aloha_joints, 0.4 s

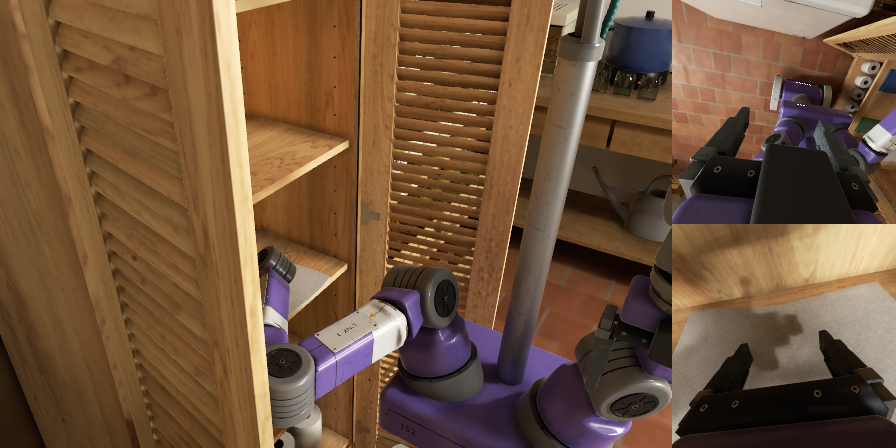R joints 5 87 -111 138 -42 -62 -68, 127 -629 842, 1 -82 -57, -100 -1 1, 94. L joints -54 -7 -25 87 -22 109 24, 290 200 1164, 0 0 -100, 0 -100 0, 94. Torso joints 83. Camera 800 161 1610, -71 -48 -51, -56 83 0
[-0.944, -0.125, -0.434, 1.513, -0.376, 1.900, 0.423, 1.00, 0.095, 1.519, -1.944, 2.413, -0.731, -1.081, -1.195, 1.00, 0.083]

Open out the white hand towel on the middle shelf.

[-0.944, -0.125, -0.434, 1.513, -0.376, 1.900, 0.423, 1.00, 0.116, 1.603, -1.824, 2.425, -0.558, -1.085, -1.232, 1.00, 0.083]
